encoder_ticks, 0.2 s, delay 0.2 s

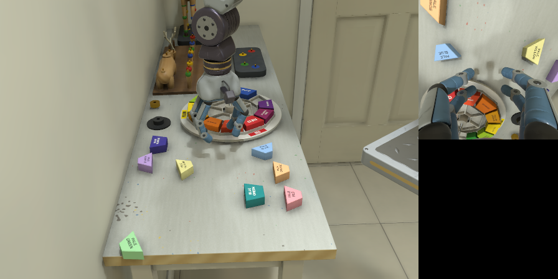R joints -27 48 111 0 21 -46, 678 232 64, 0 0 -100, 28 96 0, 47, tips 19 -32 146, 18 32 146, -18 32 146, -18 -31 146. Torso joints 520. Base. Camera 14 685 550, 71 -45 -54, -56 -83 -5
1743,2597,3310,2044,2282,1521,47,19,-32,146,18,32,146,-18,32,146,-18,-31,146,520,0,0,2048

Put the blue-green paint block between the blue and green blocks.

1654,2556,3441,2040,2197,1710,47,19,-32,146,18,32,146,-18,32,146,-18,-31,146,520,0,0,2048
